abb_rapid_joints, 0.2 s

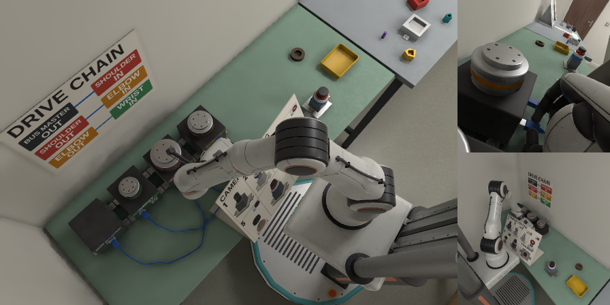R joints -30 34 114 -63 74 147, 523 81 31, 21 -11 -97, -22 -97 7, 3, tips 25 49 154, 26 81 157, 9 64 89, -14 61 80, -31 59 73. Torso joints 587. Base. Camera 233 398 1245, 20 -27 -94, -82 -57 -1
MoveAbsJ [-30.3,34.2,113.6,-63.4,73.9,147.0], vmax, fine, tool0;
g_MoveTo 2.6;
Set_thumb [24.7,48.7,154.4];
Set_index [25.6,81.3,156.6];
Set_middle [9.3,64.0,88.8];
Set_ring [-14.1,60.9,79.7];
Set_little [-31.1,59.0,72.5];
Set_torso [587.3];
Set_base [0.0,0.0,0.0];

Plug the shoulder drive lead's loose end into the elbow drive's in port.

MoveAbsJ [-30.0,34.5,113.0,-63.6,74.0,146.7], vmax, fine, tool0;
g_MoveTo 0.0;
Set_thumb [26.7,63.5,148.0];
Set_index [28.2,67.3,149.3];
Set_middle [9.3,63.6,89.4];
Set_ring [-14.3,61.3,79.4];
Set_little [-30.6,59.0,72.5];
